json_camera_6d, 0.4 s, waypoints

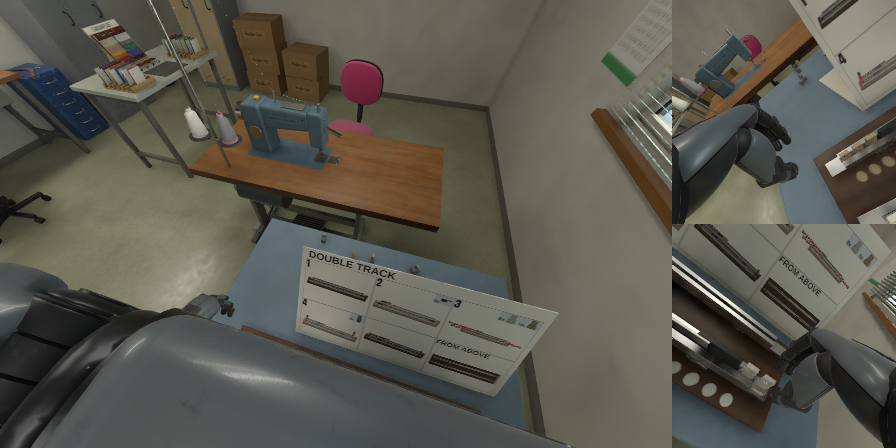R 325 522 483, 0 59 81, 29 -78 56, 29, tips 17 24 123, 26 69 125, 6 69 125, -13 41 67. L -297 251 579, 0 59 81, -30 77 -56, 29, tips 17 -24 124, 26 -70 125, 6 -70 125, -13 -40 67. Base. Camera 745, 0 -59 -81
{"right": {"position": [0.325, 0.522, 0.483], "rotation": [-0.956, -0.238, 0.171, 0.293, -0.775, 0.559], "gripper": 0.029, "thumb": [0.017, 0.024, 0.123], "index": [0.026, 0.069, 0.125], "middle": [0.006, 0.069, 0.125], "ring": [-0.013, 0.041, 0.067]}, "left": {"position": [-0.297, 0.251, 0.579], "rotation": [0.955, 0.239, -0.175, -0.296, 0.772, -0.563], "gripper": 0.029, "thumb": [0.017, -0.024, 0.124], "index": [0.026, -0.070, 0.125], "middle": [0.006, -0.070, 0.125], "ring": [-0.013, -0.040, 0.067]}, "base": [0.000, 0.000, 0.000]}

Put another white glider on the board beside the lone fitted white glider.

{"right": {"position": [0.295, 0.516, 0.488], "rotation": [-0.956, -0.238, 0.172, 0.293, -0.775, 0.560], "gripper": 0.029, "thumb": [0.017, 0.024, 0.123], "index": [0.026, 0.069, 0.125], "middle": [0.006, 0.069, 0.125], "ring": [-0.013, 0.041, 0.067]}, "left": {"position": [-0.297, 0.251, 0.579], "rotation": [0.955, 0.238, -0.175, -0.296, 0.772, -0.563], "gripper": 0.029, "thumb": [0.017, -0.024, 0.124], "index": [0.026, -0.070, 0.125], "middle": [0.006, -0.070, 0.125], "ring": [-0.013, -0.040, 0.066]}, "base": [0.000, 0.000, 0.000]}
